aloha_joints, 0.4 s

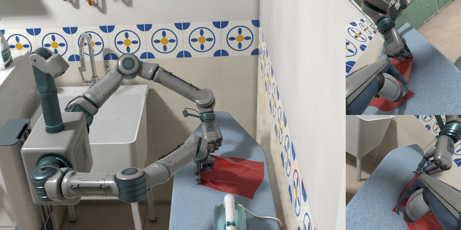R joints 97 16 78 78 -54 -61 -5, 546 101 892, -2 -10 -99, 22 97 -10, 0, tips 15 29 122, 20 44 117, 7 32 75, -8 28 68, -17 30 59. L joints 133 36 19 82 15 -62 -73, 577 222 922, 0 1 -100, -22 97 1, 0, tips 15 -42 121, 17 -56 121, 7 -32 70, -8 -29 64, -17 -31 57. Torso joints 757. Camera 621 -1488 2081, -9 87 -49, 100 7 -6
[2.325, 0.620, 0.330, 1.423, 0.270, -1.090, -1.267, 0.00, 0.015, -0.042, 0.121, 0.017, -0.056, 0.121, 0.007, -0.032, 0.070, -0.008, -0.029, 0.064, -0.017, -0.031, 0.057, 1.693, 0.283, 1.359, 1.368, -0.951, -1.059, -0.081, 0.00, 0.015, 0.029, 0.122, 0.020, 0.044, 0.117, 0.007, 0.032, 0.075, -0.008, 0.028, 0.068, -0.017, 0.030, 0.059, 0.757]

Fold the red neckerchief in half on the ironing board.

[2.357, 0.629, 0.313, 1.462, 0.258, -1.060, -1.261, 0.00, 0.017, -0.050, 0.118, 0.018, -0.048, 0.118, 0.007, -0.032, 0.070, -0.008, -0.029, 0.063, -0.016, -0.031, 0.058, 1.716, 0.309, 1.348, 1.422, -0.974, -1.019, -0.035, 0.00, 0.016, 0.041, 0.119, 0.019, 0.039, 0.115, 0.007, 0.033, 0.071, -0.008, 0.028, 0.063, -0.016, 0.031, 0.057, 0.757]
